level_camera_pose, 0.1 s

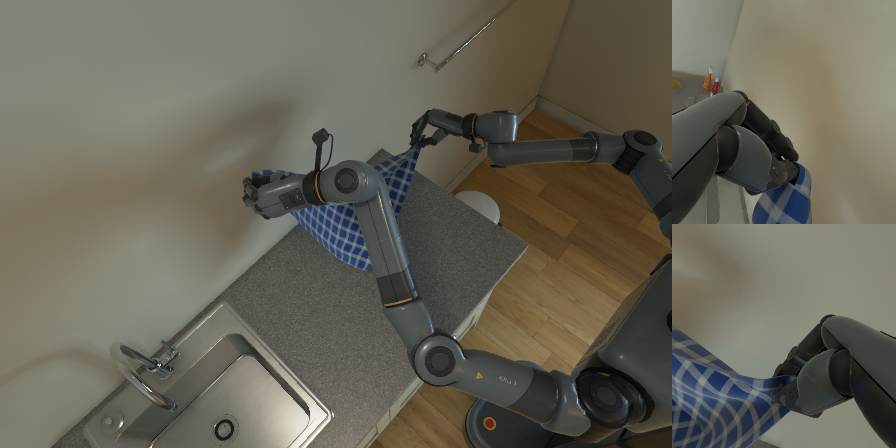R 110 977 815, -63 78 -2, -61 -48 63, 0, tips 14 39 124, 24 50 125, 6 51 125, -13 48 121. L -243 732 534, -63 45 63, 73 8 68, 0, tips 15 -39 123, 24 -52 125, 6 -51 126, -13 -47 121. Camera 2276, -9 86 50, 99 11 0
R528744454437578498439452563000t500500500i500500500m500500500r500500500 L439683383437545563573508568000t500500500i500500500m500500500r500500500

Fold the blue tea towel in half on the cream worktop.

R524735462440579510440447560000t507535483i498479489m500488493 L433690384438543566576511565000t506467483i498520490m500512493r500499500
